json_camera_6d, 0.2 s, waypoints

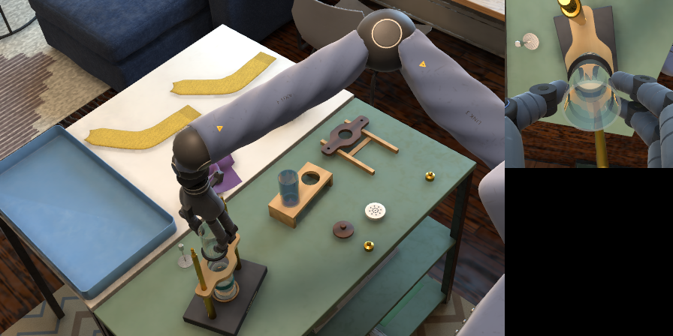R -101 162 1646, 12 67 74, 79 38 -47, 44, tips 0 -33 176, 15 33 177, -15 33 178. Camera 1576, -11 -67 -73
{"arm": {"position": [-0.101, 0.162, 1.646], "rotation": [0.596, -0.639, 0.485, 0.794, 0.382, -0.473], "gripper": 0.044, "thumb": [0.000, -0.033, 0.176], "index": [0.015, 0.033, 0.177], "middle": [-0.015, 0.033, 0.178]}}

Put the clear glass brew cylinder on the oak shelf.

{"arm": {"position": [-0.101, 0.166, 1.650], "rotation": [0.596, -0.639, 0.486, 0.794, 0.382, -0.473], "gripper": 0.029, "thumb": [0.000, -0.019, 0.172], "index": [0.015, 0.021, 0.174], "middle": [-0.015, 0.021, 0.175]}}
